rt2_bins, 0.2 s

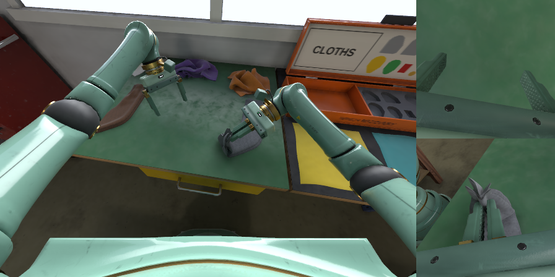R 443 -79 867, -35 81 -48, 92 39 0, 6. L 578 138 876, -33 -26 -91, -64 77 1, 109. Base. Head 0 57. Camera 169 0 1280, 54 0 -84, 0 -100 0

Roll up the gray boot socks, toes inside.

0 130 124 127 128 128 128 238 128 128 128 128 128 128 3 128 128 128 128 128
